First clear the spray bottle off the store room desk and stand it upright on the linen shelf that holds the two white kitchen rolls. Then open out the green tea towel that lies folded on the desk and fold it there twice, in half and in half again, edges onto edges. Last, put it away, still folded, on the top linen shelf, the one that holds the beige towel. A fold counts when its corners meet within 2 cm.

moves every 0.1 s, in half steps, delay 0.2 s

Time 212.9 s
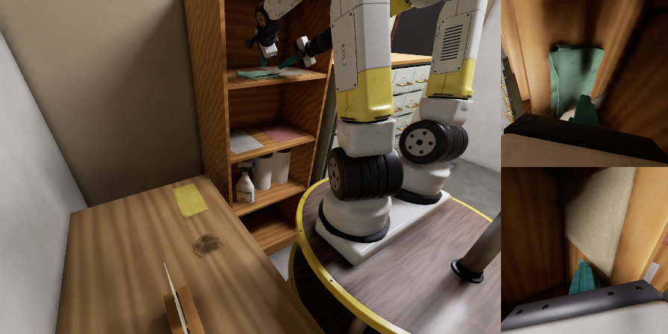C532 R532538526433550555545586477000e630474424 L513535517500564577464428560000e544475383

R505506486502492503500e545516531 L527502550501512484500e490524560
R509494488502492503500e545514524 L526504553501514484500
R507490490e527508513 L519506553501514484500
R502494493501498502500e508504507 L514506552501512484500
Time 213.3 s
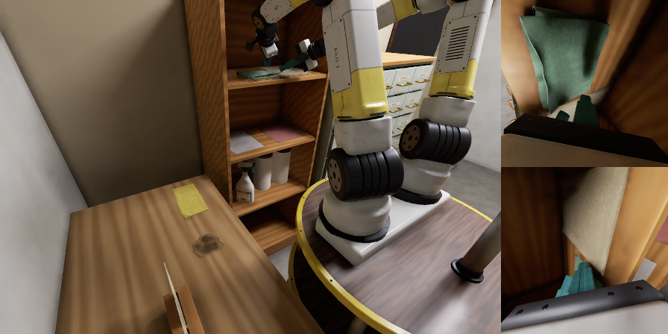C532 R533540524429548551544587480000e640476429 L518536528513564576463432563000e541479394

L506508542502510486500
L503506530503508490500
hold
L500498500
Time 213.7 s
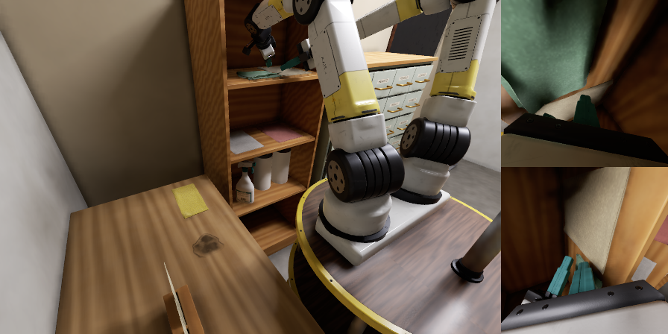C532 R533539524428547551544588481000e641476429 L520538538526562574461436566000e537487405

hold
hold
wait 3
R501500494 L499498496
hold
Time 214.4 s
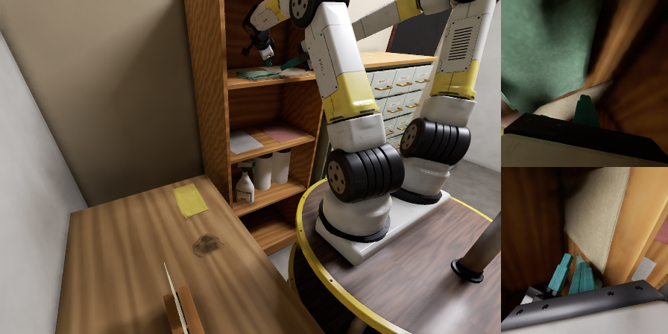C532 R533539524428547551544588481000e641477429 L520538538526561575461436566000e536487406

hold
hold
R501504494 L500504500
R500506493 L502510503
R500508493502500499500 L502514506
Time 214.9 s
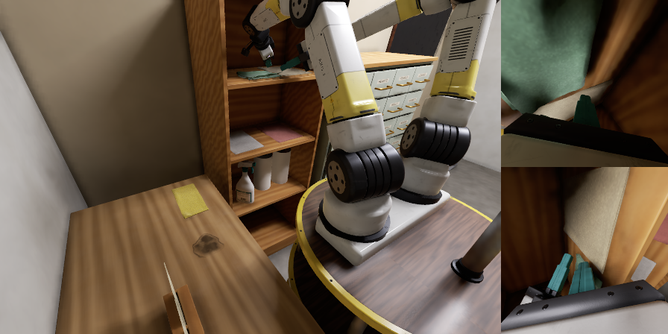C532 R533540523428547551544588481000e641477429 L520538538526561575461436566000e536487406

R501508492 L502512503
R498506491 L500504500
R497504490
R494504489 L500498497
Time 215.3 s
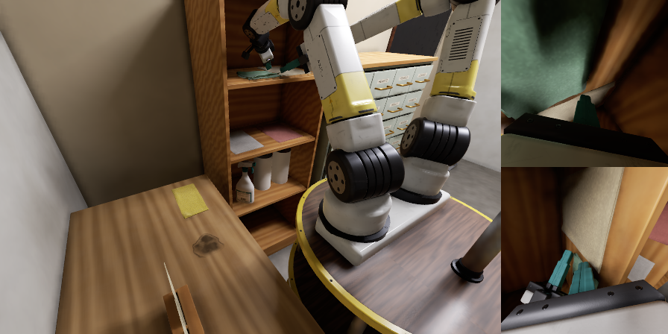C532 R533541522428547551545588482000e642477430 L520541540526561575461436566000e536488407

R496502491
R498500491
hold
hold
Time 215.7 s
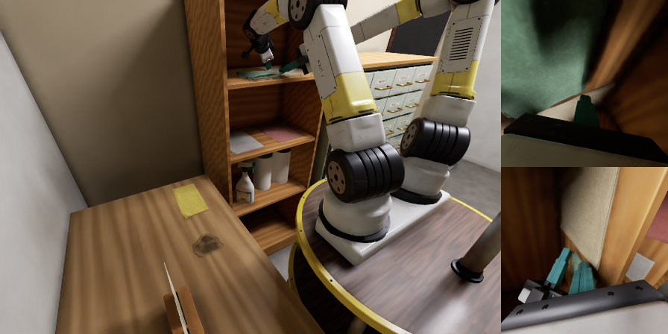C532 R532542521428547551545588482000e642477431 L520541540526561575461436566000e536488407

R500500497
hold
hold
L501500492
L503500488
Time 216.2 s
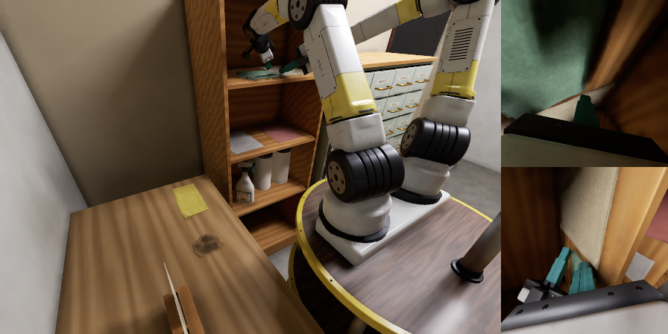C532 R532542521428547551545588482000e642477431 L520541540526561575461436566000e536488407

R502498496 L503502490
L501504494
L500506497
hold
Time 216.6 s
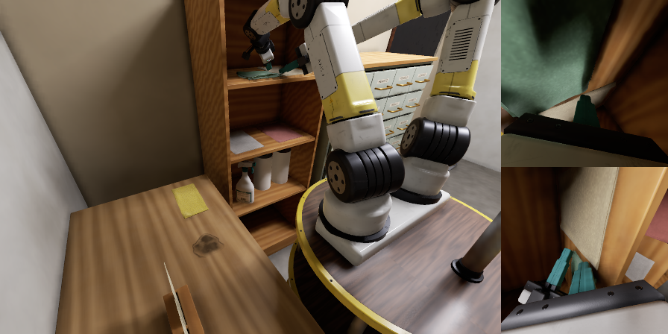C532 R532542521428547551545588482000e642477431 L520541538526561575461436566000e536487406

L500502497
hold
L499500496
L500500497
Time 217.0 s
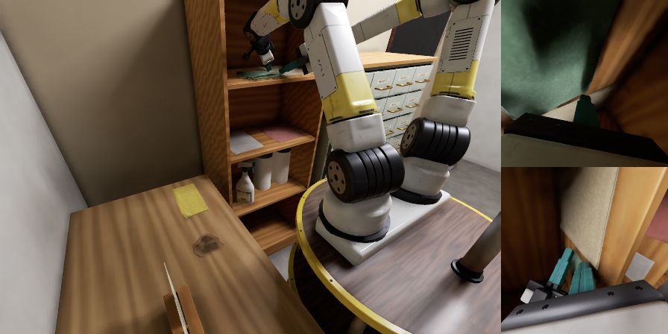C532 R532542521428547551545588482000e642477431 L520542538526561575461436566000e536487406

L500500497
hold
hold
R498500494
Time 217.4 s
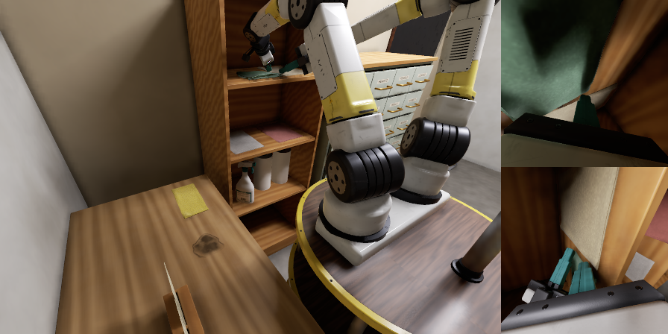C532 R532542521428547551545588482000e642477431 L520543538526561575461436566000e535487406

R497500492498500501500
R494500492 L500500497
R492498493
R493498490
R496500491 L500500497
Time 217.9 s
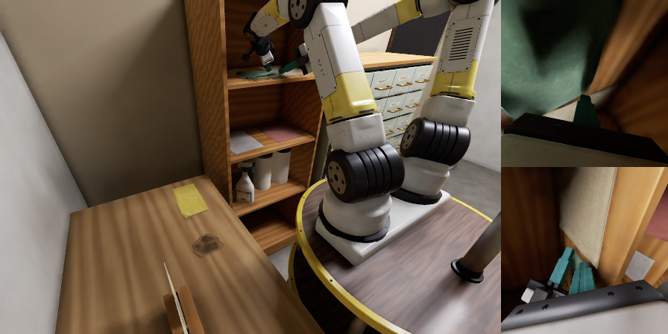C532 R531542520428547551544588481000e642477431 L520543538526561575461436566000e535487406

R497500492
R496500495
hold
hold
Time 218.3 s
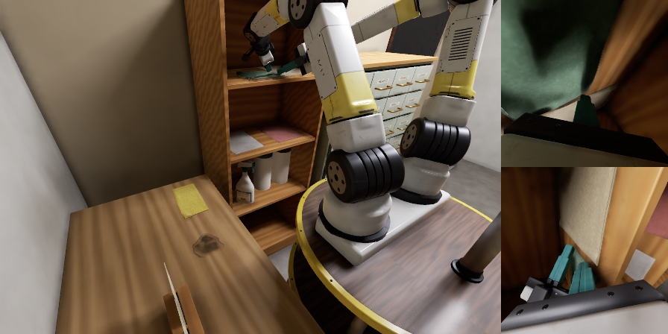C532 R529542519428547551544588481000e641477431 L520543538526561575461436566000e535487406

R502498496
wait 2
R507498500
R512498503503502500500
R514498505
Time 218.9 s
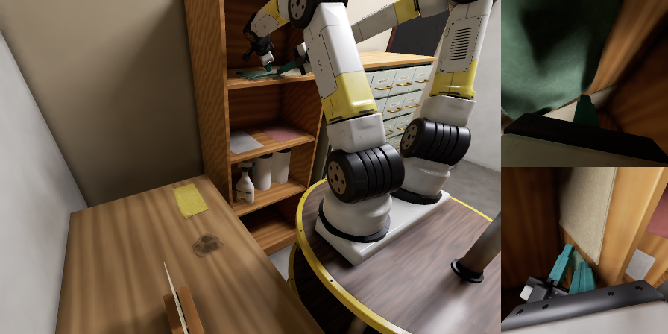C532 R529542519428547551544588481000e641477431 L520543538526561575461436566000e535487406

R511500504500500500500
R506502501
R502504496
hold
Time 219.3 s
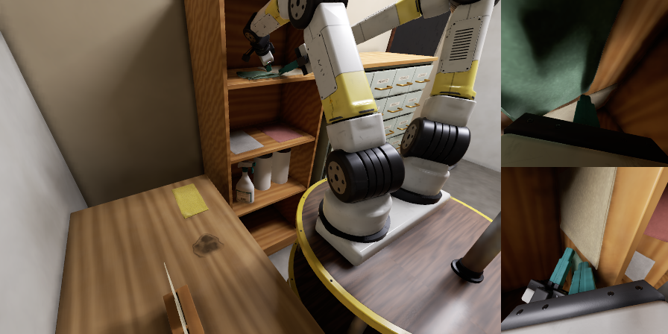C532 R531543521428547552544588481000e643478432 L520543538526561575461436566000e535487406

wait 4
R503500498
hold
hold
R500500497
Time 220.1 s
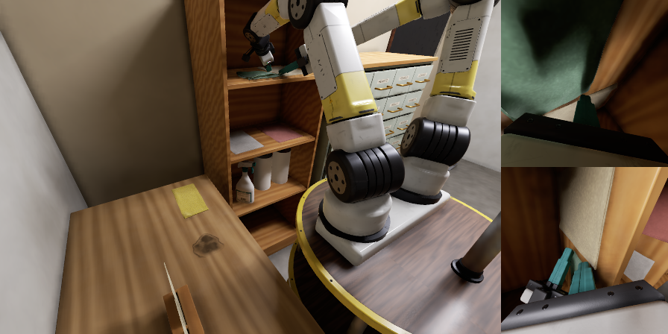C532 R532543521428547552544588481000e643478432 L520543538526561575461436566000e535487406

hold
hold
hold
R500498493
R497498492500498500500
